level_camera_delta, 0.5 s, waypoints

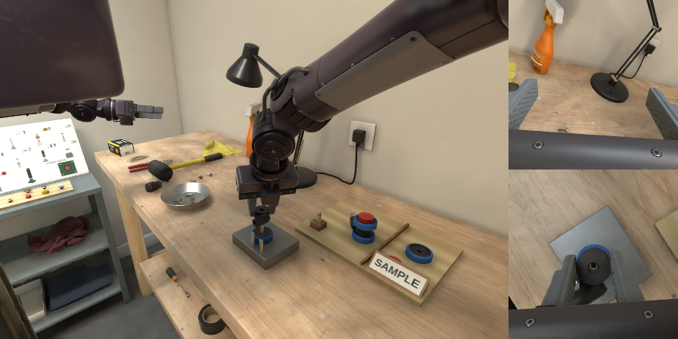R 10 308 508, -8 90 42, 98 0 19, 33. L -316 171 891, 93 16 32, 36 -32 -88, 110. Base. Camera 415, -1 39 92, 100 2 0

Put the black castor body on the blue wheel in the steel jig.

R500530500500501499468 L500500500500500500500 B500500500
